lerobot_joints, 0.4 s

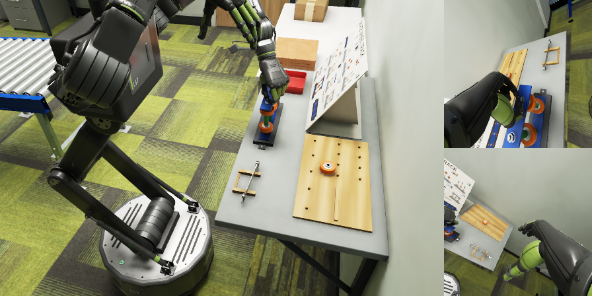R joints 125 36 -69 102 -87 110 -114, 405 -134 1282, 0 0 -100, 100 0 0, 96, tips 15 -12 123, 21 106 124, 4 106 125, -13 107 122, -28 104 102. L joints 127 40 -143 114 102 -20 9, 464 133 947, 0 0 -100, -63 78 0, 2, tips 17 -34 106, 18 -57 108, 7 -44 65, -10 -42 58, -22 -41 52. Torso joints 400. Base. Camera 595 -816 1599, -22 71 -67, 96 27 -3
{"right_j1.pos": 125.5, "right_j2.pos": 36.4, "right_j3.pos": -69.1, "right_j4.pos": 101.6, "right_j5.pos": -87.0, "right_j6.pos": 109.9, "right_j7.pos": -114.4, "right_grip.pos": 100, "right_thumb_x.pos": 15.0, "right_thumb_y.pos": -12.0, "right_thumb_z.pos": 123.1, "right_index_x.pos": 21.1, "right_index_y.pos": 105.6, "right_index_z.pos": 124.2, "right_middle_x.pos": 4.0, "right_middle_y.pos": 106.2, "right_middle_z.pos": 125.3, "right_ring_x.pos": -12.5, "right_ring_y.pos": 106.7, "right_ring_z.pos": 121.6, "right_little_x.pos": -28.1, "right_little_y.pos": 104.4, "right_little_z.pos": 102.2, "left_j1.pos": 127.5, "left_j2.pos": 40.2, "left_j3.pos": -142.7, "left_j4.pos": 113.6, "left_j5.pos": 102.1, "left_j6.pos": -20.0, "left_j7.pos": 9.0, "left_grip.pos": 2, "left_thumb_x.pos": 17.4, "left_thumb_y.pos": -33.6, "left_thumb_z.pos": 106.3, "left_index_x.pos": 18.4, "left_index_y.pos": -57.3, "left_index_z.pos": 107.8, "left_middle_x.pos": 6.6, "left_middle_y.pos": -44.3, "left_middle_z.pos": 64.9, "left_ring_x.pos": -9.8, "left_ring_y.pos": -41.8, "left_ring_z.pos": 58.0, "left_little_x.pos": -21.9, "left_little_y.pos": -40.7, "left_little_z.pos": 52.5, "t1.pos": 399.9, "forward.pos": 0.0, "left.pos": 0.0, "turn_left.pos": 0.0}

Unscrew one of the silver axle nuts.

{"right_j1.pos": 125.5, "right_j2.pos": 36.4, "right_j3.pos": -69.1, "right_j4.pos": 101.6, "right_j5.pos": -87.0, "right_j6.pos": 109.9, "right_j7.pos": -114.5, "right_grip.pos": 100, "right_thumb_x.pos": 14.9, "right_thumb_y.pos": -11.9, "right_thumb_z.pos": 123.1, "right_index_x.pos": 21.1, "right_index_y.pos": 105.6, "right_index_z.pos": 124.2, "right_middle_x.pos": 3.9, "right_middle_y.pos": 106.2, "right_middle_z.pos": 125.3, "right_ring_x.pos": -12.6, "right_ring_y.pos": 106.7, "right_ring_z.pos": 121.6, "right_little_x.pos": -28.2, "right_little_y.pos": 104.3, "right_little_z.pos": 102.2, "left_j1.pos": 127.6, "left_j2.pos": 39.7, "left_j3.pos": -140.4, "left_j4.pos": 119.3, "left_j5.pos": 69.4, "left_j6.pos": -28.6, "left_j7.pos": 56.3, "left_grip.pos": 1, "left_thumb_x.pos": 17.7, "left_thumb_y.pos": -35.5, "left_thumb_z.pos": 104.9, "left_index_x.pos": 19.4, "left_index_y.pos": -53.5, "left_index_z.pos": 106.0, "left_middle_x.pos": 6.6, "left_middle_y.pos": -44.3, "left_middle_z.pos": 66.0, "left_ring_x.pos": -9.9, "left_ring_y.pos": -41.9, "left_ring_z.pos": 59.1, "left_little_x.pos": -20.9, "left_little_y.pos": -40.8, "left_little_z.pos": 54.2, "t1.pos": 399.6, "forward.pos": 0.0, "left.pos": -0.1, "turn_left.pos": 0.0}
